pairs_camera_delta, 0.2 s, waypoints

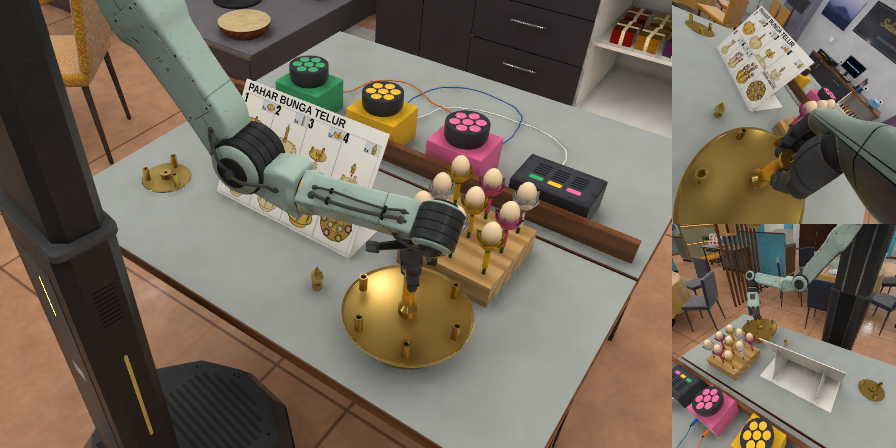R 143 96 1235, 0 75 66, 7 -66 75, 22, tips 19 34 149, 31 76 150, 8 74 150, -13 49 79. Base. Camera 1060, 0 -75 -66

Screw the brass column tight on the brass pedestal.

position x=+0 y=+0 z=+0 rotation rx=+0.0 ry=+0.6 rz=+0.5 grip=-2 thumb thumb_x=+0 thumb_y=-1 thumb_z=+0 index index_x=+0 index_y=-6 index_z=-1 middle middle_x=+0 middle_y=-1 middle_z=+0 ring ring_x=+0 ring_y=+0 ring_z=+0
